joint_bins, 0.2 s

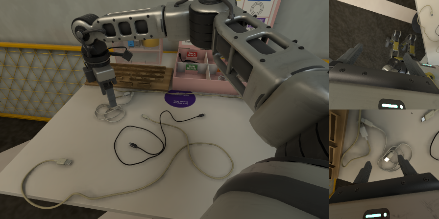R joints 101 29 -107 72 -77 82 136, 547 -179 42, 0 1 -100, -99 11 0, 70. L joints 19 147 14 91 152 -115 14, 234 330 411, 0 0 -100, 0 -100 0, 110. Torso joints 233. Base. Head -40 42. Camera 104 -54 363, 57 -48 -67, -64 -77 0

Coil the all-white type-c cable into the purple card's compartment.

133 125 119 126 134 125 202 163 128 128 128 128 128 128 128 255 128 128 128 128 128 128
